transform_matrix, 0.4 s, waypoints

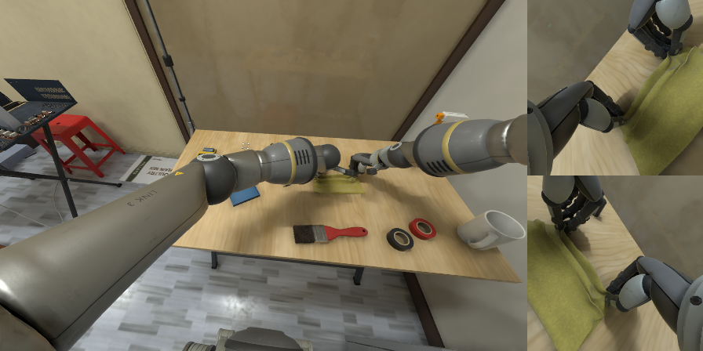R 755 -286 16, 0 0 -100, 90 44 0, 0, tips 12 28 104, 17 40 105, 3 37 105, -11 38 102, -23 40 92. L 736 -152 18, 2 1 -100, -99 17 -1, 0, tips 11 -31 105, 18 -41 105, 4 -42 106, -10 -38 102, -23 -40 92. Camera 283 8 524, 64 6 -76, 10 -99 0
right matrix: -0.435 0.900 0.003 0.755 0.900 0.435 -0.004 -0.286 -0.005 0.001 -1.000 0.016; gripper: 0.000; thumb: 0.012 0.028 0.104; index: 0.017 0.040 0.105; middle: 0.003 0.037 0.105; ring: -0.011 0.038 0.102; little: -0.023 0.040 0.092
left matrix: -0.171 -0.985 0.017 0.736 -0.985 0.171 0.012 -0.152 -0.014 -0.014 -1.000 0.018; gripper: 0.000; thumb: 0.011 -0.031 0.105; index: 0.018 -0.041 0.105; middle: 0.004 -0.042 0.106; ring: -0.010 -0.038 0.102; little: -0.023 -0.040 0.092

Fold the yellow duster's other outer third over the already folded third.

right matrix: -0.430 0.887 0.168 0.726 0.901 0.433 0.020 -0.290 -0.055 0.160 -0.986 0.046; thumb: 0.014 0.039 0.100; index: 0.017 0.032 0.102; middle: 0.004 0.034 0.103; ring: -0.010 0.038 0.102
left matrix: -0.167 -0.972 0.166 0.708 -0.985 0.173 0.024 -0.156 -0.053 -0.160 -0.986 0.048; thumb: 0.014 -0.046 0.099; index: 0.017 -0.034 0.102; middle: 0.004 -0.037 0.104; little: -0.024 -0.041 0.092
